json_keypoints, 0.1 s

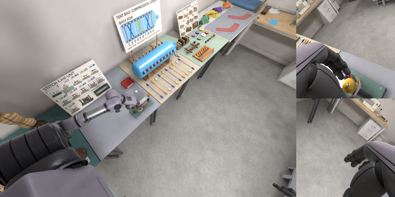R 455 -425 329, 0 0 -100, 100 0 0, 96, tips 15 -12 123, 26 105 124, 5 106 125, -16 106 122, -40 102 103. L 362 367 128, -1 0 -100, -87 49 1, 41, tips 15 -19 124, 23 -75 126, 5 -74 125, -11 -40 66, -27 -38 59. Base. Head 45 62. Camera 205 46 916, 33 33 -88, 71 -71 0
{"right": {"points": [455.1, -425.0, 448.6, 397.1, -424.9, 328.6, 513.1, -424.9, 328.6], "thumb": [15.0, -12.0, 123.1], "index": [25.9, 105.4, 124.4], "middle": [5.0, 106.2, 125.3], "ring": [-16.1, 106.2, 121.7], "little": [-39.7, 102.0, 103.2]}, "left": {"points": [363.8, 367.5, 247.6, 335.4, 382.3, 128.0, 388.6, 352.2, 127.3], "thumb": [15.1, -18.5, 124.4], "index": [23.0, -74.9, 125.6], "middle": [5.0, -74.3, 125.1], "ring": [-11.3, -40.2, 65.8], "little": [-27.1, -37.7, 59.2]}, "base": [0.0, 0.0, 0.000], "head": [0.786, 1.083]}

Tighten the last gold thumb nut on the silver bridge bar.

{"right": {"points": [455.1, -424.8, 448.8, 397.1, -424.8, 328.8, 513.1, -424.8, 328.8]}, "left": {"points": [362.3, 367.3, 247.1, 332.2, 373.6, 127.2, 391.6, 359.5, 127.0], "thumb": [15.5, -18.1, 124.1], "index": [23.0, -75.3, 125.3], "middle": [5.0, -74.1, 124.9], "ring": [-11.4, -40.4, 65.5], "little": [-27.1, -37.7, 59.1]}, "base": [0.1, 0.0, 0.000], "head": [0.788, 1.080]}
